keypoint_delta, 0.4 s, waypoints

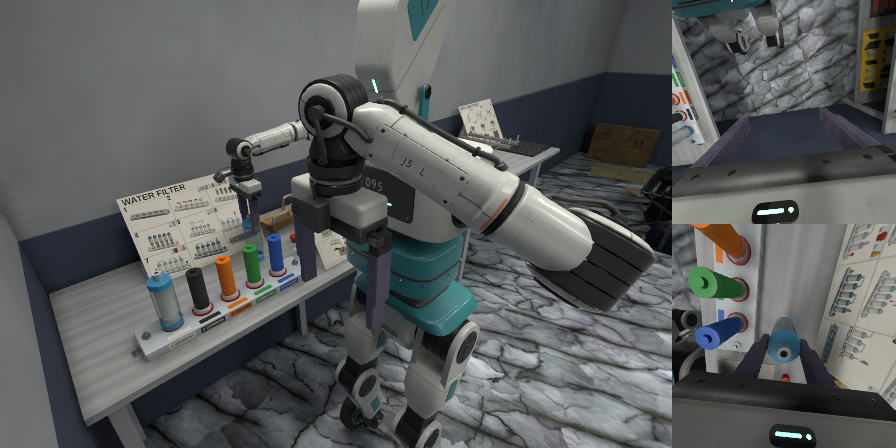R -297 560 1031, 0 100 0, -66 0 75, 55. L -4 330 398, 0 100 0, 67 0 -74, 128. Base. Camera 1516, -1 48 88, 100 2 0

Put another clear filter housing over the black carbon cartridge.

R422401411494499508507499493 L500500500 B500500500
